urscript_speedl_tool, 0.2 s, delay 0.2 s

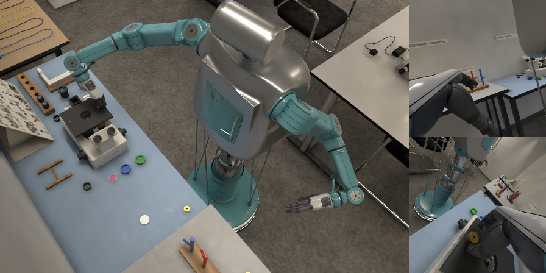R -397 1291 994, 0 100 0, 69 0 -72, 17, tips 12 25 124, 18 69 125, 6 45 69. L 438 1320 552, -72 67 15, 63 55 54, 96, tips 15 12 123, 21 -106 124, 4 -106 125. Base. Camera 1471, 5 84 54, 100 -6 0

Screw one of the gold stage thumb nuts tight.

speedl(in_tool([0.000, 0.000, 0.000, 0.00, 0.00, 0.00]), a=5) # right
rq_move(251) # right
set_thumb([0.016, 0.020, -0.003]) # right
set_index([-0.015, -0.019, -0.003]) # right
set_middle([0.000, 0.000, 0.000]) # right
speedl(in_tool([0.000, 0.000, 0.000, 0.00, 0.00, 0.00]), a=5) # left
rq_move(0) # left
set_thumb([0.000, 0.000, 0.000]) # left
set_index([0.000, 0.000, 0.000]) # left
set_middle([0.000, 0.000, 0.000]) # left
set_base([0.000, 0.000, 0.00])
